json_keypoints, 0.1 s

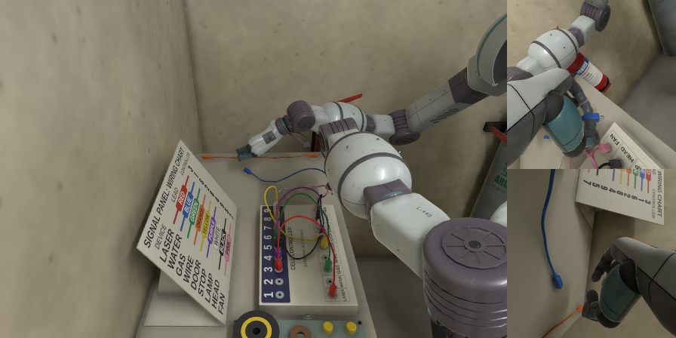R 797 -351 84, 61 -49 -62, 63 78 1, 8, tips 24 38 133, 26 79 135, 9 55 93. L 519 -103 128, 17 -6 -98, 33 94 0, 1, tips 24 -42 133, 27 -72 135, 9 -56 78. Base. Camera 703 747 761, 5 -83 -56, -100 -4 -3
{"right": {"points": [723.0, -291.9, 157.7, 787.8, -361.9, 83.5, 805.7, -339.9, 83.8], "thumb": [24.1, 37.8, 133.1], "index": [26.1, 78.6, 135.5], "middle": [8.8, 54.7, 93.2]}, "left": {"points": [499.0, -96.3, 245.8, 523.0, -93.2, 127.7, 515.9, -113.4, 127.7], "thumb": [24.4, -42.4, 133.2], "index": [27.0, -71.9, 135.4], "middle": [8.9, -56.5, 77.8]}, "base": [0.0, 0.0, 0.000]}

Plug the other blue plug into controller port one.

{"right": {"points": [722.0, -287.3, 143.7, 785.2, -361.2, 72.0, 804.1, -339.6, 72.1], "thumb": [24.1, 37.3, 132.8], "index": [25.5, 79.1, 135.6], "middle": [8.8, 54.7, 93.4]}, "left": {"points": [499.2, -96.6, 245.5, 522.9, -94.1, 127.4, 516.4, -113.0, 127.4], "thumb": [24.6, -48.8, 130.9], "index": [28.3, -64.9, 132.1], "middle": [8.9, -56.5, 77.7]}, "base": [0.0, -0.1, 0.000]}
